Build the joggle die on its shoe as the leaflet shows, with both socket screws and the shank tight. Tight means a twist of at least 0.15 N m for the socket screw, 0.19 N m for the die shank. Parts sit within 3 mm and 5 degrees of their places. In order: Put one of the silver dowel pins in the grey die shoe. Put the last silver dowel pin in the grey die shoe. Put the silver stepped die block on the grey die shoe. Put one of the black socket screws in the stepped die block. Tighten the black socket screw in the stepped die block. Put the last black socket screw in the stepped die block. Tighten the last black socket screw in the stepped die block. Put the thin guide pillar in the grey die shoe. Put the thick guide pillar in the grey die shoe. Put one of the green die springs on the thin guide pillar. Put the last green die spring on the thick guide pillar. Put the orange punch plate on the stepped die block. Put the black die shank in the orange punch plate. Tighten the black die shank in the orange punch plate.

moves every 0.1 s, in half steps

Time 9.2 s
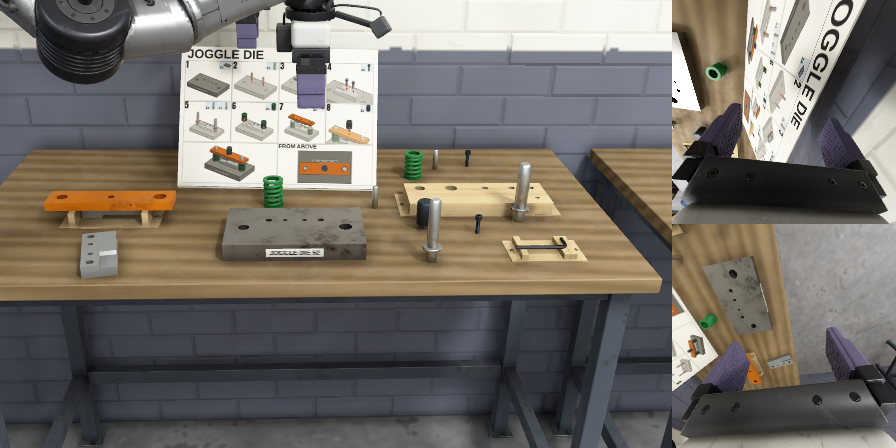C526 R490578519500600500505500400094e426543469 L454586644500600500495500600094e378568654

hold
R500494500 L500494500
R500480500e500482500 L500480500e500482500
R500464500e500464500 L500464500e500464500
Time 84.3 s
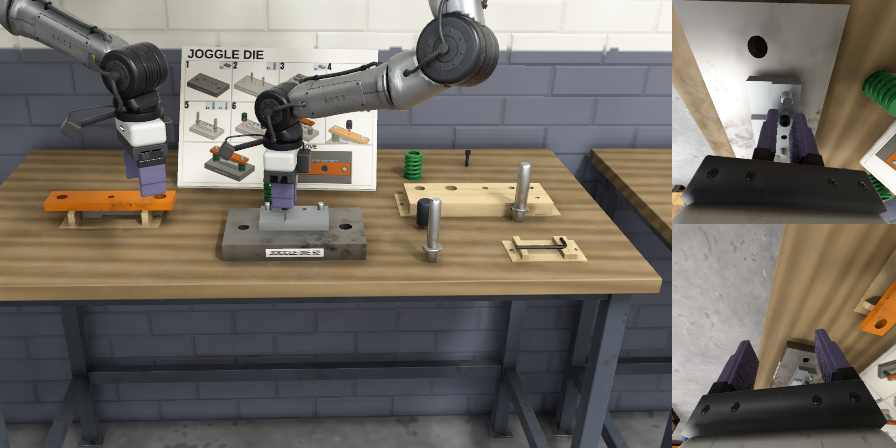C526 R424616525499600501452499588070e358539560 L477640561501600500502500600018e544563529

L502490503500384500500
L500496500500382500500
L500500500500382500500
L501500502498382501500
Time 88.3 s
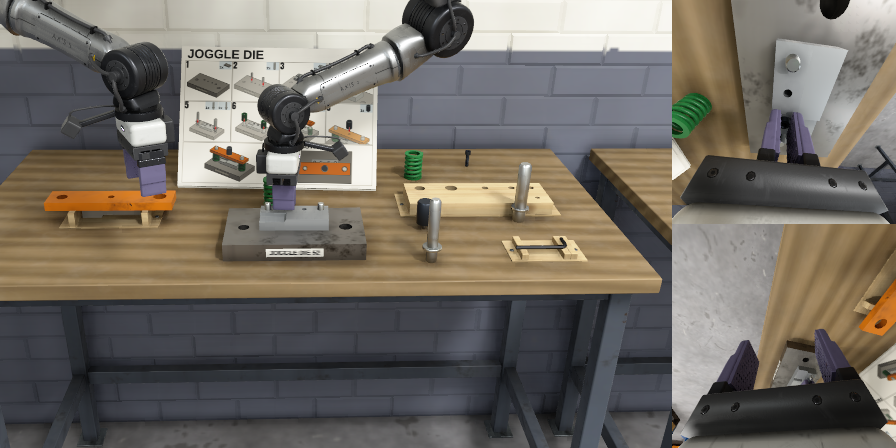C526 R424616525499600501452499588070e358539560 L477642562499600500486500401012e545565595

L503500500499608498500
L503498500499606498500
L503498500500606500500
L503498500500606500500
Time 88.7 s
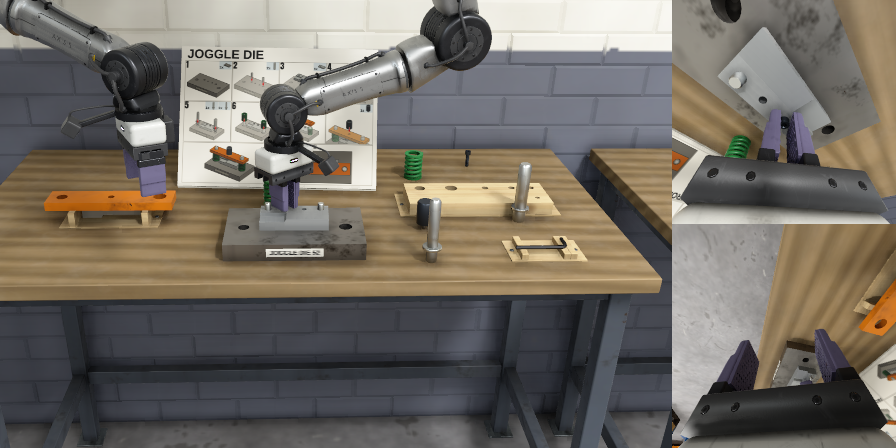C526 R424616525499600501452499588070e358539560 L477642562499600500420500440012e551568580

L502498499500608500500
L502498499500608500500
L502498499500608500500
L502498499498606501500
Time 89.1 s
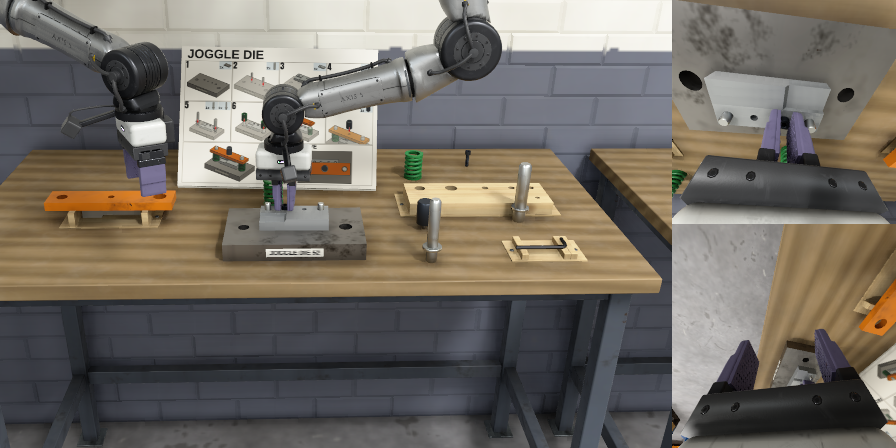C526 R424616525499600501452499588070e358539560 L477642562500600501401500514012e554568564

L499498498498606501500
L499498498500608500500
L499498498500608500500
L500498500500606500500
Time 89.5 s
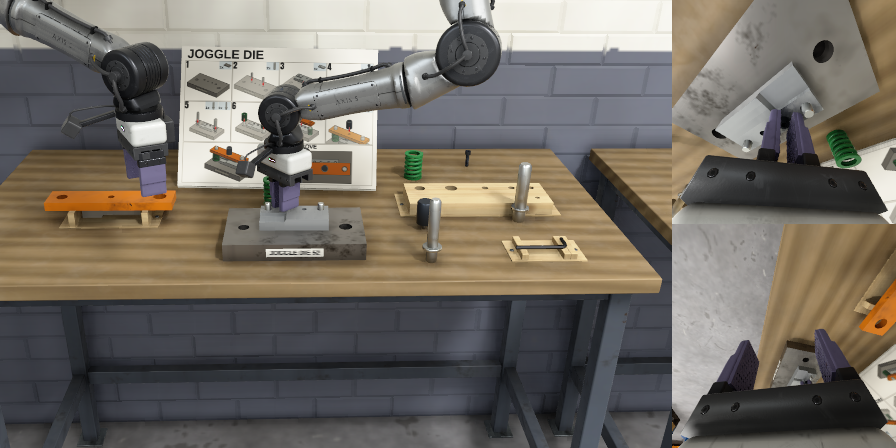C526 R424616525499600501452499588070e358539560 L477642562500600501440500580012e552567547

L500498500500598500514
L500498500500564500506
hold
hold
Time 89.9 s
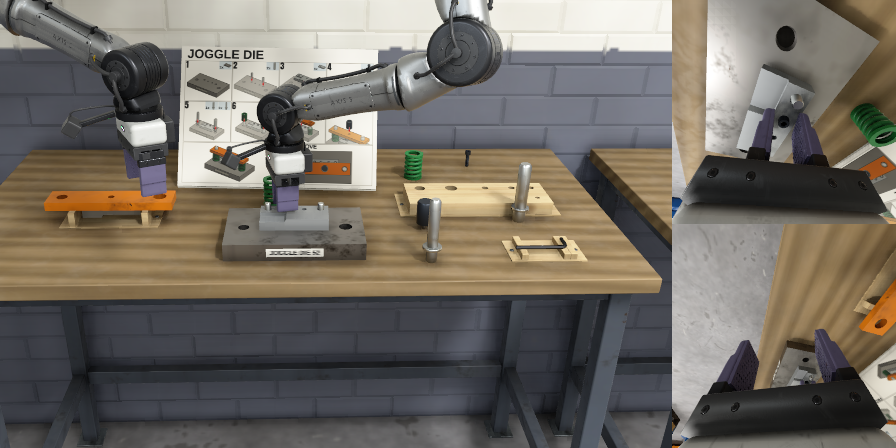C526 R424616525499600501452499588070e358539560 L477642562501600500474500597026e549565537

hold
hold
hold
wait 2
L500490500
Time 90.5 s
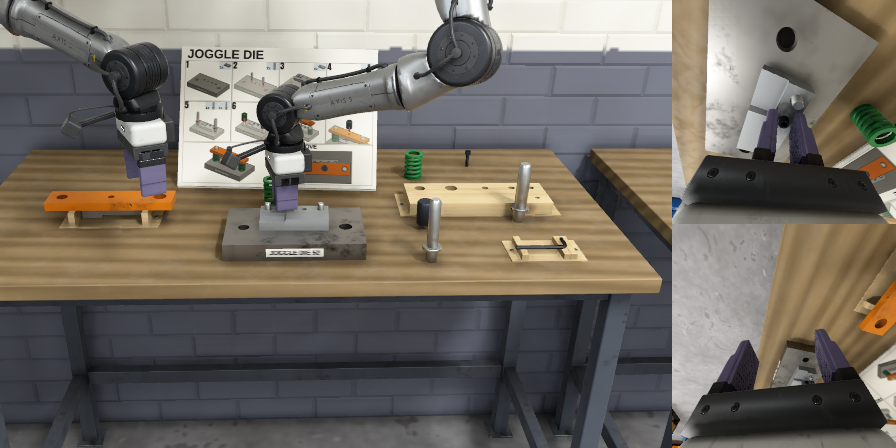C526 R424616525499600501452499588070e358539560 L477642562501600500474500596018e549565537

L500482500500494500500
L502486499500454500500
L500494500500412500500
L501500502500390500500
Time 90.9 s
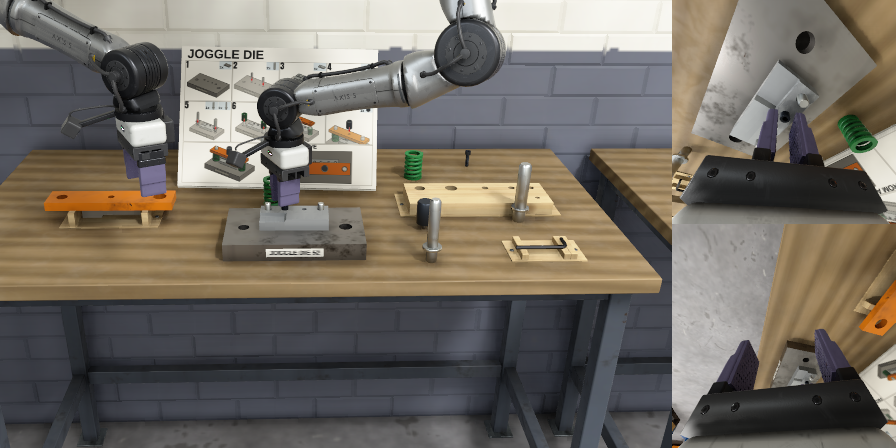C526 R424616525499600501452499588070e358539560 L477639561500600501444500583018e552566543

L500500500500388500500
L502500499500388500500
L500500500500388500500
L500502500499386498500
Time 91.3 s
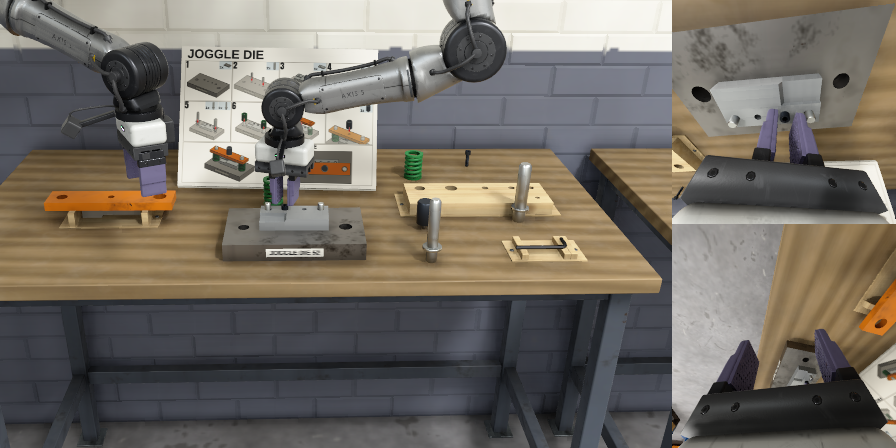C526 R424616525499600501452499588070e358539560 L477639561499600501401499514018e555568562

L500500500499386498500
L498500501497388500500
L498502501498388501500
L501502502500388500500
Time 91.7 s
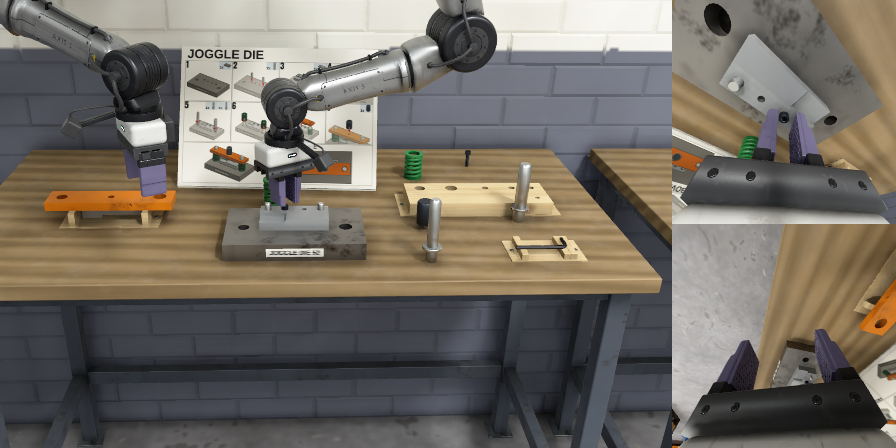C526 R424616525499600501452499588070e358539560 L477640561499600500423500436018e553568579

L501500502500388500500
L500498500499388498500
L497498500499388498500
L497500500500386500500
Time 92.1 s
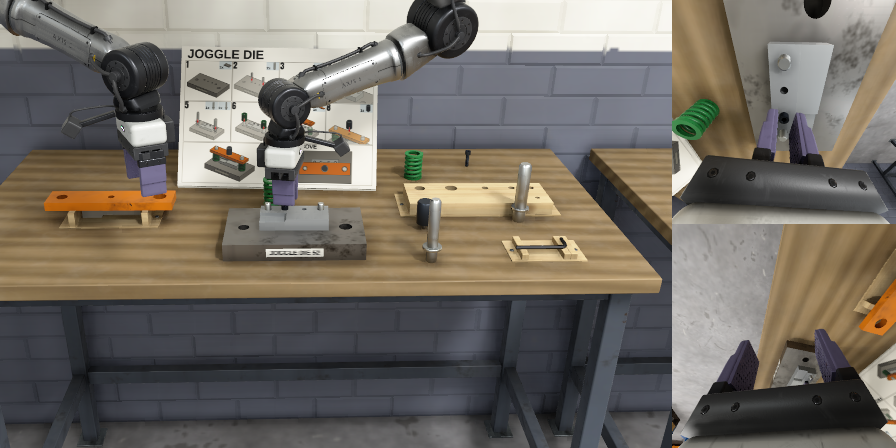C526 R424616525499600501452499588070e358539560 L477639561500600500496500400018e546565595

L498502501500386500500
L500502500499388498500
L500500500499388498500e446476555
L500498500499386498500
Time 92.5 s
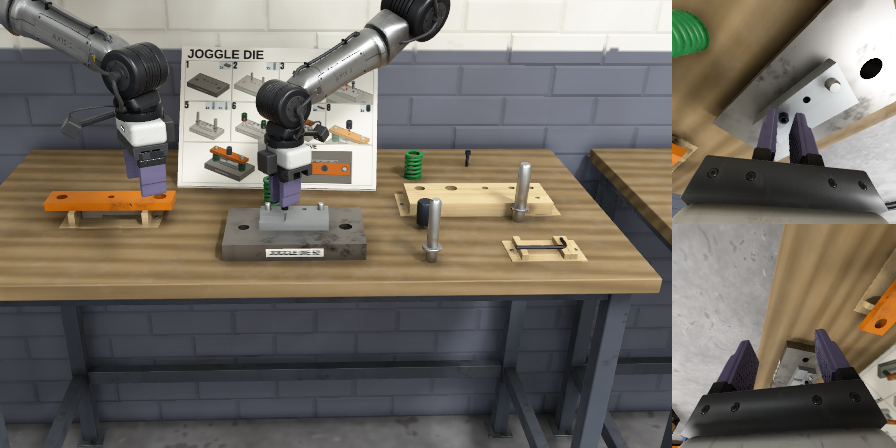C526 R424616525499600501452499588070e358539560 L477640562500600500572500431018e535560609

L500500500500394500500
L498510501500434500500
L500518500499476498500
L502514499
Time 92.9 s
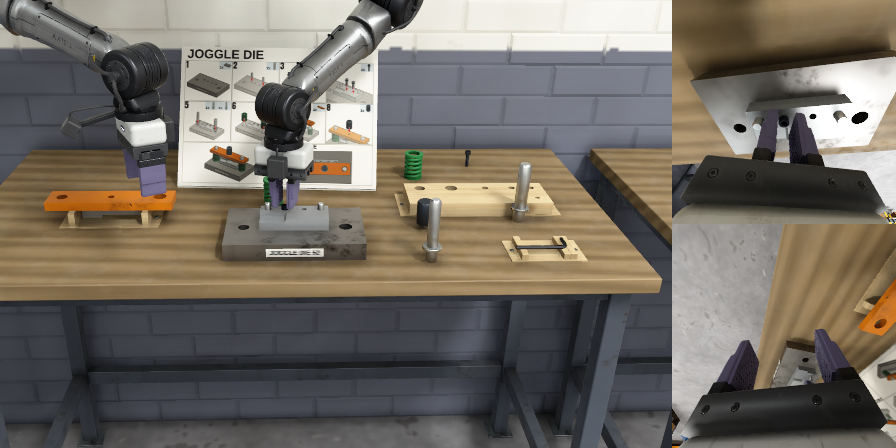C526 R424616525499600501452499588070e358539560 L477642562500600500597500475018e526557615

L500506500498502501482
hold
L500500500500500500500
hold
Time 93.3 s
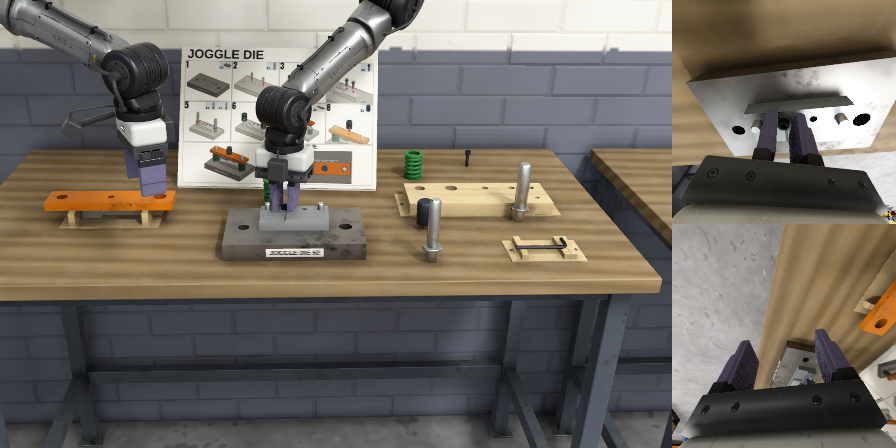C526 R424616525499600501452499588070e358539560 L477642562500600499597500474018e526557614

hold
hold
hold
hold
L500500500500546500500
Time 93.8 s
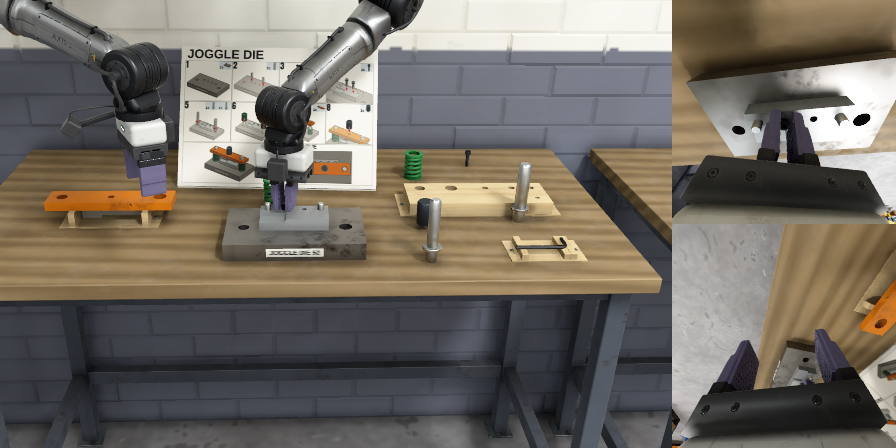C526 R424616525499600501452499588070e358539560 L477642562500600499597500475012e526557614

L500500500500590500500
L500500500500608500500
L500500500500610500500
L500500500500608500500e556526438
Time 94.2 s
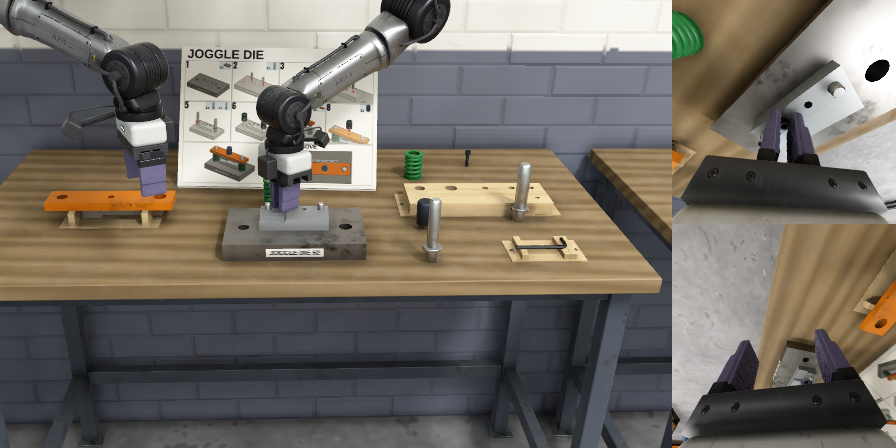C526 R424616525499600501452499588070e358539560 L477643562500600499555500417012e537562605

L500500500500608500500
L498500501500610500500
L498500501500608500500
L498500501500608500500
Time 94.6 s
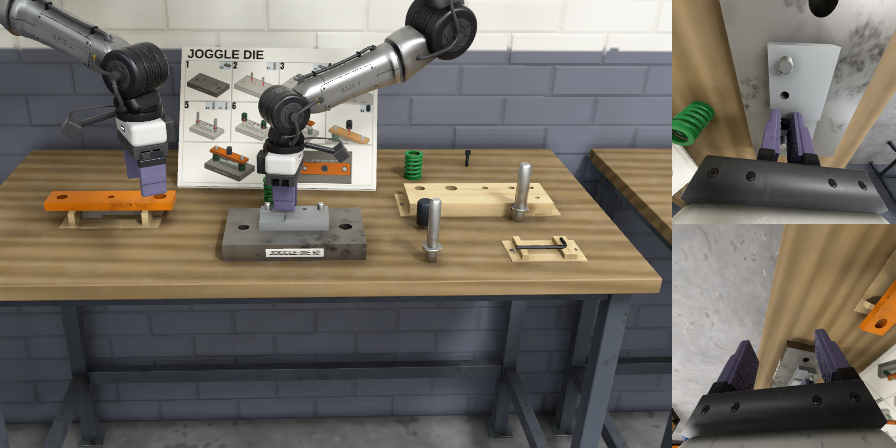C526 R425616525499600501452499588070e358539560 L477643561500600500478500402012e547566591

L498500501500608500500
L498500501500608500500
L500500503500608500500
L500498503500610500500
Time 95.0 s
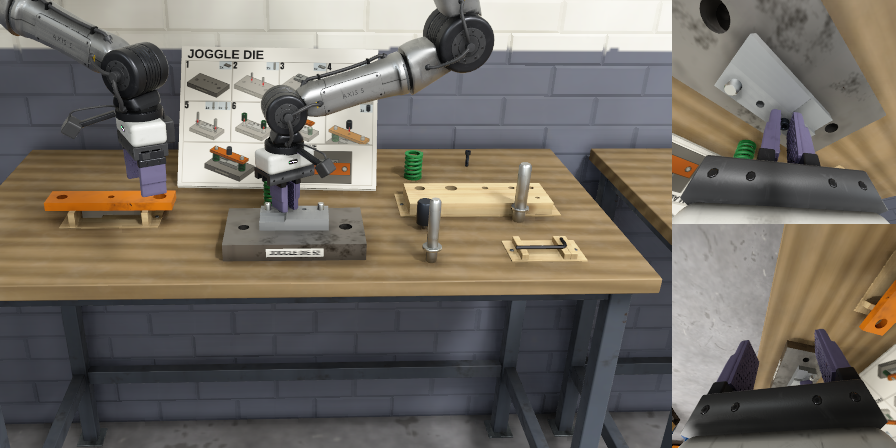C526 R424616525499600501452499588070e358539560 L477643561500600500414499448012e553568576

L500498503500608500500
L501498502502608499500
L501498502502608499500
L501498502500608500500
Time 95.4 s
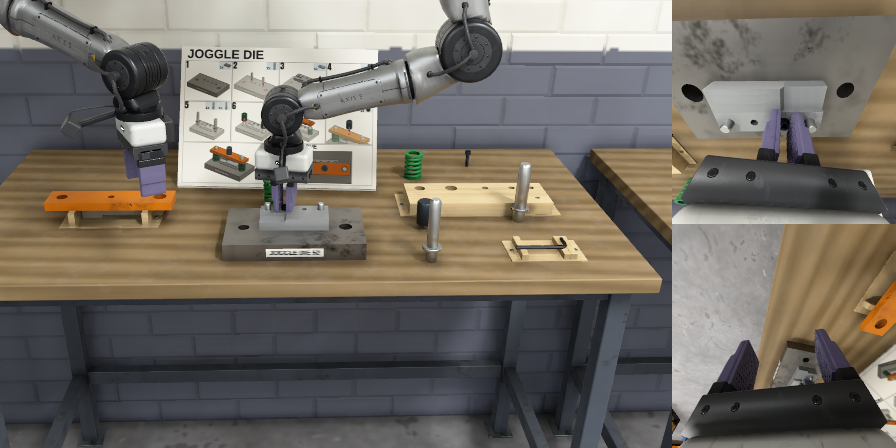C526 R424616525499600501452499588070e358539560 L477643561500600500403500526012e554568559

L501498502500608500500
L502498499500610500500
L500498497500610500500
L500498497500608500500
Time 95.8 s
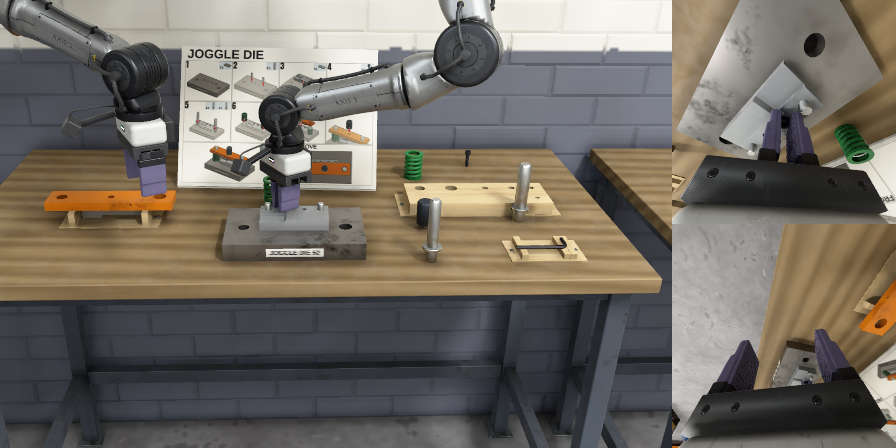C526 R424616525499600501452499588070e358539560 L477643562500600500452500588011e551566542

L499498498500602500500
L500500500500472500500
L498500501
hold
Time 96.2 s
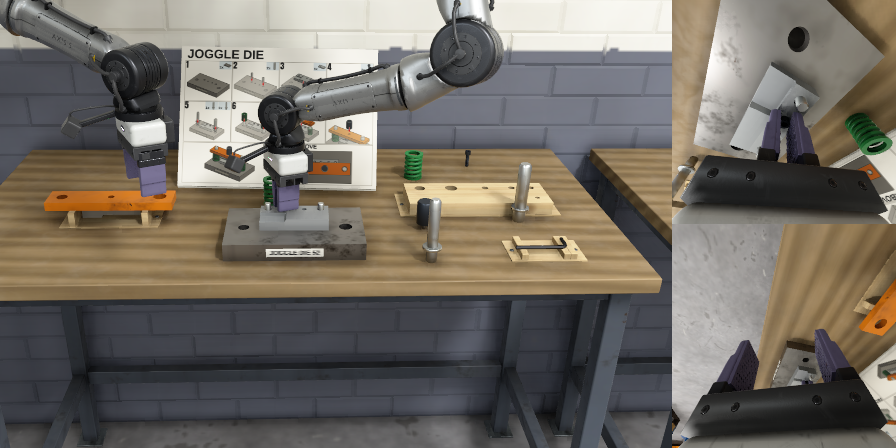C526 R424617525499600501452499588070e358539560 L477643562500600500459500591011e550566540

hold
hold
L500500500500520500500
L500500500500536500500
